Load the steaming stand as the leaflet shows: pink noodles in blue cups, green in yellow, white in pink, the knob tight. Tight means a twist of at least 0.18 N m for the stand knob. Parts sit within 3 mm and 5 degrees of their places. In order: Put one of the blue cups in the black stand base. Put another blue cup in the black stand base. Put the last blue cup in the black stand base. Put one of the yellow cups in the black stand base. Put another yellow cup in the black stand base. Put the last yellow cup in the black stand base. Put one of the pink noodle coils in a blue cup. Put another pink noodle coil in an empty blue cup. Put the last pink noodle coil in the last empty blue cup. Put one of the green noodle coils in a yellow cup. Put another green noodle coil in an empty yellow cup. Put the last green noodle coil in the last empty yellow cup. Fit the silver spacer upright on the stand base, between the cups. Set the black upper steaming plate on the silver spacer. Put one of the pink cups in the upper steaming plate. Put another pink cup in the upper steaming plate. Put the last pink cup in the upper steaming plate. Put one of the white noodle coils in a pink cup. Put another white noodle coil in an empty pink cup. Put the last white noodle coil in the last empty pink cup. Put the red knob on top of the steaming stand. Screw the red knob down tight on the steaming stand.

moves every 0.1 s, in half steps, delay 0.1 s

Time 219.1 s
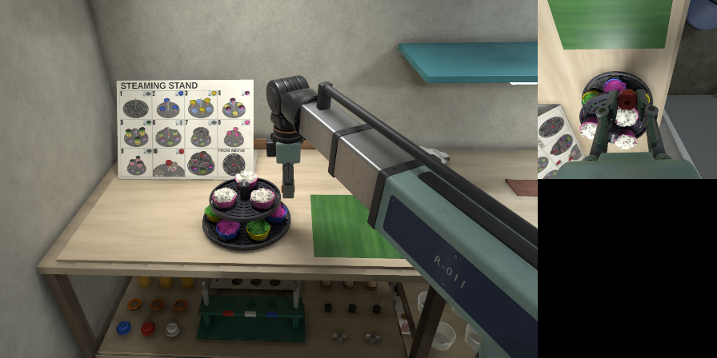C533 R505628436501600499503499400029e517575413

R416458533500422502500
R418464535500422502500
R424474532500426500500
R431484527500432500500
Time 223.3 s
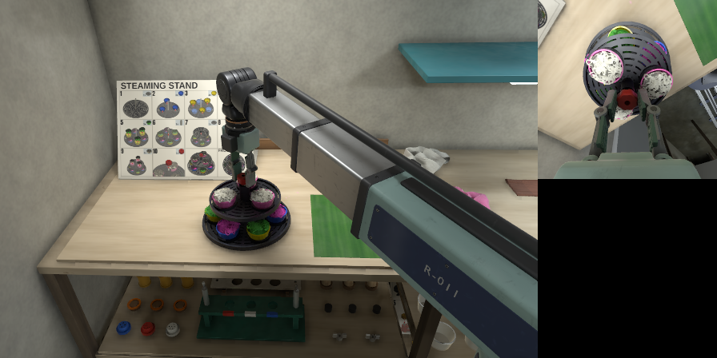C533 R480628445500600500575500434042e493573424

R500500500
R500500500500482500500
R500500500500450500500
R500500500500428500500
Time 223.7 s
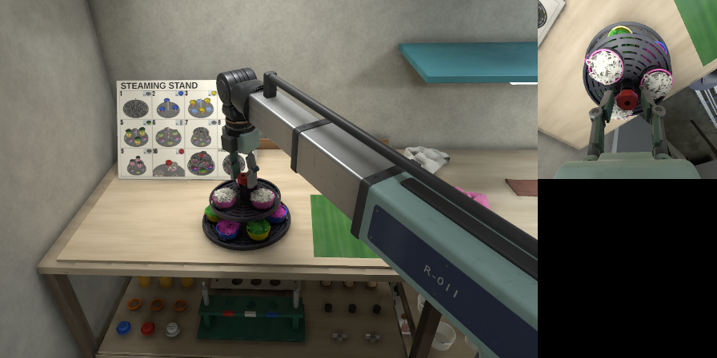C533 R480628445500600500576500435044e493573424

R500500500500424500500
R500500500500422500500
R500500500500416500500
R500500500500424500470
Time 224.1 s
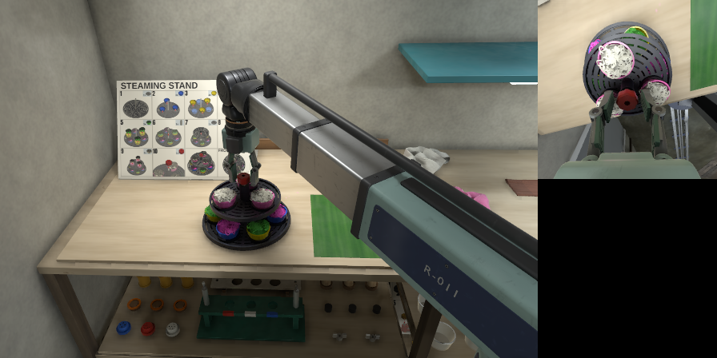C533 R480628445500600500596500472044e493573424

R500500500500450500500
hold
hold
R500502500
